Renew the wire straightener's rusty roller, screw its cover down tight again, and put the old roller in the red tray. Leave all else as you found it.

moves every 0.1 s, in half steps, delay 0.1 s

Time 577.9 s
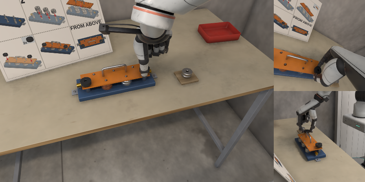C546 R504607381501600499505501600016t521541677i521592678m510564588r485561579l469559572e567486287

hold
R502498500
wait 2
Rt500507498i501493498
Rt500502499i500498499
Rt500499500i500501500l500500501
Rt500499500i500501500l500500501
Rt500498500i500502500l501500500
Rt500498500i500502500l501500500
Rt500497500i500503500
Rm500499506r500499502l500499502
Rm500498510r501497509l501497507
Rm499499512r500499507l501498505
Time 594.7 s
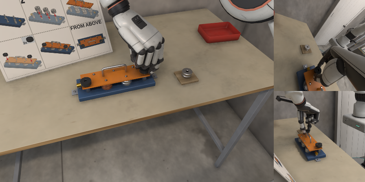C546 R504607383499600500584501446015t522541677i522592678m510562593r486558582l470558574e541519320

hold
Rm500502498r500502499
hold
R501498498500494500500
R501498498500476500500
R502498500500458500500
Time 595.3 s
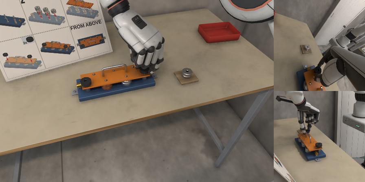C546 R504607383499600500585501447016t522541677i521592678m510564589r486560580l469559573e541519319

R504498499500448500500
R503498497500446500500
R501496498500450500500
R502496500502456500500
R501498498502456500500
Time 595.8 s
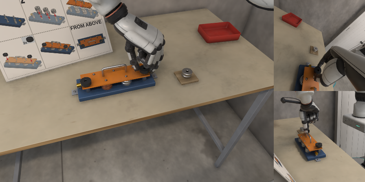C546 R504607382499600498599501489016t523541677i521592678m510564589r486560580l469559573e542511312

R501496498502458500500
R502496500500458500500
R502496500500460500500
R502496500502460500500
R501496498502460500500
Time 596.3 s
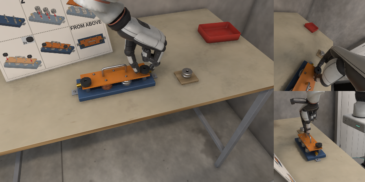C546 R504607382499600498596501529016t522541677i521592678m510564589r486560580l469559573e545503304

R501496498500460502500
R501496498500460502500
R503496497502462500500
R501496498502462500500
R502496500500462502500
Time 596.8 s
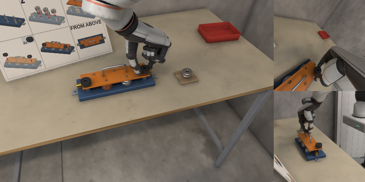C546 R504607382500600498578501563016t522541677i521592678m510564589r486560580l469559573e551496297

R504496499500464502500
R503496497500464502500
R501496498500462502500
R504496499502464500500t500509498r500501499
R504496499502464500500
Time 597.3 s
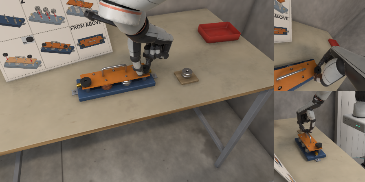C546 R504607381501600498550502587016t522541677i521593678m510564589r486560580l469559573e558490292

R503496497500464502500
R504496499500464502500
R504496499500464502500
R501496498500464502500
R504498499500474502500
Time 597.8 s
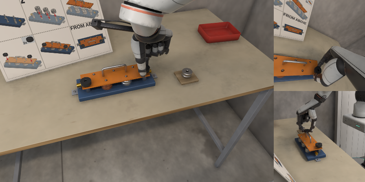C546 R504607381502600499521501598016t521541677i521592678m510564589r486561579l469559572e565487288

R504498499500488502500
hold
hold
R502498500500500500500
hold
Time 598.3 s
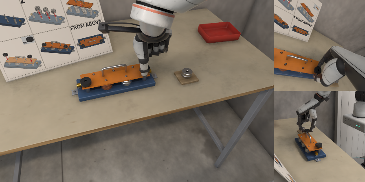C546 R504607381501600499505501600016t521541677i521593678m510564589r486561579l469559572e568486286

R502496500
hold
hold
R502496500
hold
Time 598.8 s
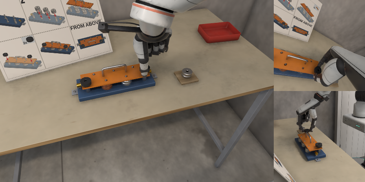C546 R504606381501600499505501600016t521541677i521592678m510564589r486561579l469559572e568486286

R501496498
R501496498
R502496500
R502496500
hold
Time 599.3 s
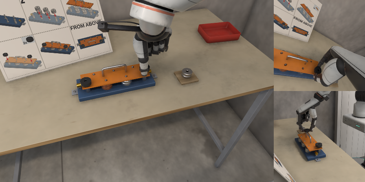C546 R504606381501600499505501600016t521541677i521592678m510564589r486561579l469559572e568486286

R502496500
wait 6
R504494499
R504490499
R502488500
R501486498
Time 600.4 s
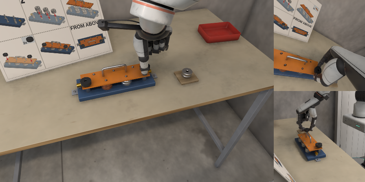C546 R504605381501600499505501600016t521541677i521592678m510564589r486561579l469559572e568485286

R501482498
R504478499
R511478495
R519480493
R532490488
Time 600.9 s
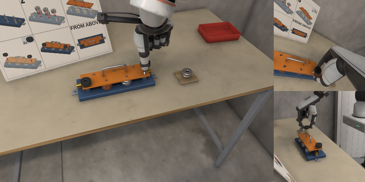C546 R505600381501600499505501600016t521541677i521592678m510564589r486561579l469559572e570484284

R543500483
R552504478
R558506475
R559514474
R556524477
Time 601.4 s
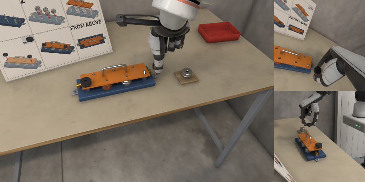C546 R516600376501600499505501600016t521541677i521592678m510564589r486561579l469559572e578482277

R541536483
R530544488
R519546493
R510538498
R506530499
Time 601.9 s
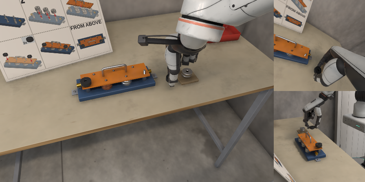C546 R526610372501600499504501600016t521541677i521592678m510564589r486561579l469559572e580481276

R506524499
R504516499
R502514500
R502512500
R501510498
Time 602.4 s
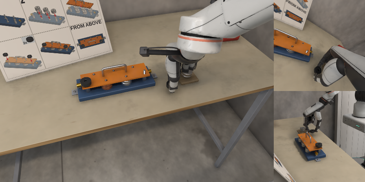C546 R527617372501600499504501600016t521541677i521592678m510564589r486561579l469559572e577482280

hold
R502500500
hold
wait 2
R502500500
R502502500
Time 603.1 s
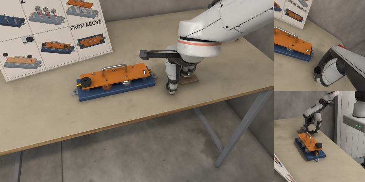C546 R527618372501600499505501600016t521541677i521592678m510564589r486561579l469559572e576483281

R502504500
hold
R502502500
R501502498
R500502498
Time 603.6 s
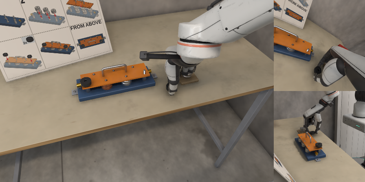C546 R527619372501600499505501600016t521541677i521592678m510564589r486561579l469559572e576483281

R500502498
R502502500
R502502500
hold
R502500500
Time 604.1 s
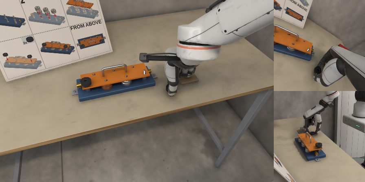C546 R527620372501600499505501600016t521541677i521592678m510564589r486561579l469559572e575483282

R502500500
R502502500
hold
R502498500
hold
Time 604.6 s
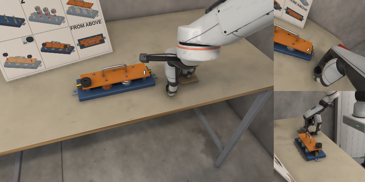C546 R527621372501600499505501600016t521541677i521592678m510564589r486561579l469559572e575483282

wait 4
Rt501508498
Rt501504499i501496499
Rt500499500i500501500
hold
Rt500499500i500502500
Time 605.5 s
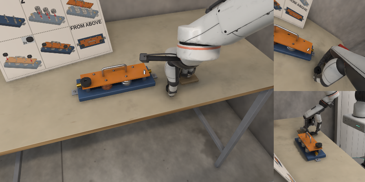C546 R527621372501600499505501600018t521540677i521593678m510564589r486561579l469559572e575483282

Rt500498500i500502500
Rt500496500i500504500
Rt500494500i500505500m500498507r500500504l501497504
Rm499499508r500498505l501497508
Rm499499508r500497510l500498505
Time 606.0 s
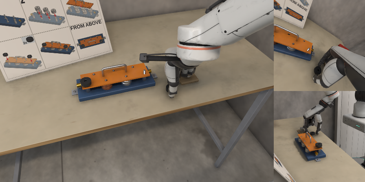C546 R527621372501600499505501600025t521535677i521599678m510562593r486560582l469557575e575483282

Rm499500509r500499506l500499503
Rm500500503r499501505l500500502
Rm500500503r500500503
Rm500500503r500500503l501500502
Rm500499504r500499502l501500502
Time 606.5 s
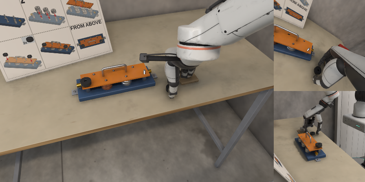C546 R527621372501600499505501600027t521533677i522600678m509562601r486558591l469556581e575483282

Rm500500503r500499502l501500502
R502492500m500501502l500500503
R502484500
R500474500
R500468500
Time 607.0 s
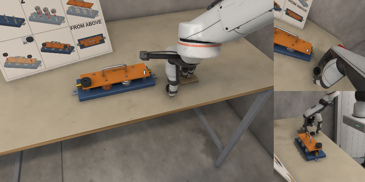C546 R527618372501600499505501600027t521533677i522600678m509562605r486557594l469556584e576483281

R500458500500504500500
R500452500500508500500
R496442501500516500500
R492430500500524500500
R472432495500530500500
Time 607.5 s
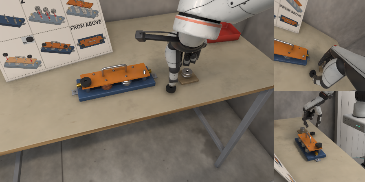C546 R526605372501600500514500599027t521533677i522600678m509562605r486557594l469556584e580481275

R450440490498532500500
R433460490498532499500
R422480493498532499500
R416494493500532498500
R415496491500532500500
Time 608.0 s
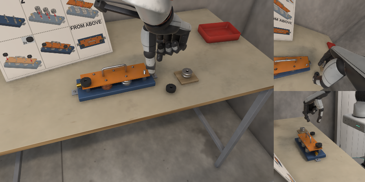C546 R510594370500600500543500590027t521533677i522600678m509562605r486557594l469556584e573483278

R415496489500532500500
R416498488498532500500
R418500488499530502500
R418498488500532502500
R418498488500532500500
